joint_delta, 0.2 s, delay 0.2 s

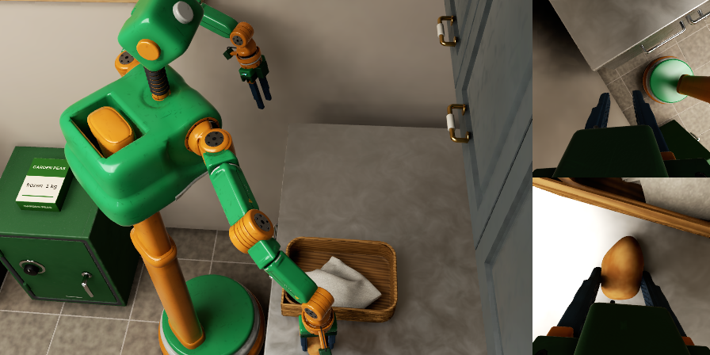R joints 95 112 -141 48 125 -56 -129, 36 -564 20, 1 0 -100, 81 -58 1, 50. L joints 102 32 -113 99 101 -59 -8, 387 62 131, 7 -24 -97, -94 -33 1, 30. Torso joints 917. Camera -345 -962 1394, 35 50 -79, 78 -63 -6

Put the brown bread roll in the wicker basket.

R296562748616457450557499 L500502500501500500500500
